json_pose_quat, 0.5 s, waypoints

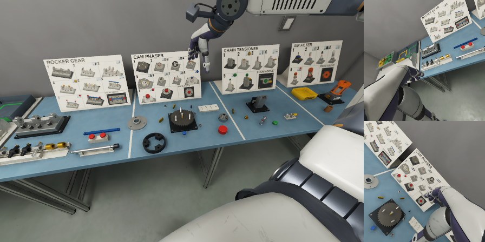R 531 -355 363, 3 -1 -100, 100 -7 3, 96, tips 15 -12 123, 21 106 124, 4 106 125, -13 107 122, -28 104 102. L 399 400 361, 0 0 -100, -100 0 0, 96, tips 15 12 123, 21 -106 124, 4 -106 125, -13 -107 122, -28 -104 102. Base. Head -31 46. Camera 119 -41 581, 60 -35 -72, -51 -86 0
{"right": {"position": [0.531, -0.355, 0.363], "rotation": [0.015, 0.731, 0.682, 0.006], "gripper": 0.096, "thumb": [0.015, -0.012, 0.123], "index": [0.021, 0.106, 0.124], "middle": [0.004, 0.106, 0.125], "ring": [-0.013, 0.107, 0.122], "little": [-0.028, 0.104, 0.102]}, "left": {"position": [0.399, 0.400, 0.361], "rotation": [0.001, 0.707, -0.707, 0.000], "gripper": 0.096, "thumb": [0.015, 0.012, 0.123], "index": [0.021, -0.106, 0.124], "middle": [0.004, -0.106, 0.125], "ring": [-0.013, -0.107, 0.122], "little": [-0.028, -0.104, 0.102]}, "base": [0.000, 0.000, 0.000], "head": [-0.533, 0.801]}

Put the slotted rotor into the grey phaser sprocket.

{"right": {"position": [0.469, -0.516, 0.380], "rotation": [0.035, 0.823, 0.566, 0.032]}, "left": {"position": [0.400, 0.400, 0.361]}}
